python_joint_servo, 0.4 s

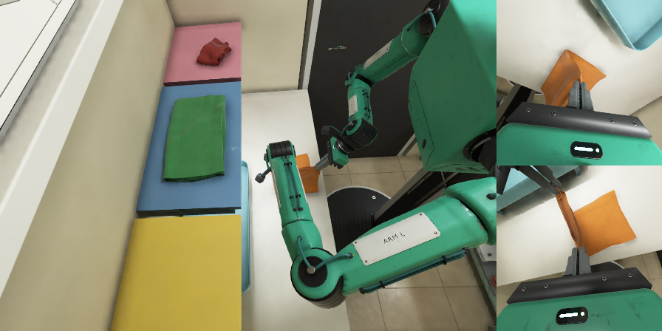R joints 17 25 -73 130 -4 -93 78, 357 -15 155, 52 16 -84, 2 -98 -18, 2. L joints 68 27 -96 102 70 -66 113, 506 19 158, 0 -23 -97, 60 -78 18, 2. Torso joints 820. Base. Camera 505 492 1027, 12 -49 -86, -99 -11 -8
right.servo_j([0.302, 0.433, -1.272, 2.261, -0.073, -1.617, 1.360])
right.gripper.move(0.002)
left.servo_j([1.189, 0.477, -1.678, 1.777, 1.223, -1.147, 1.980])
left.gripper.move(0.002)
torso.move(0.820)
base.move(0.000, 0.000, 0.000)

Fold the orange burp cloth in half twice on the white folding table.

right.servo_j([0.311, 0.416, -1.284, 2.259, -0.077, -1.640, 1.343])
right.gripper.move(0.000)
left.servo_j([1.189, 0.498, -1.676, 1.796, 1.219, -1.136, 1.956])
left.gripper.move(0.001)
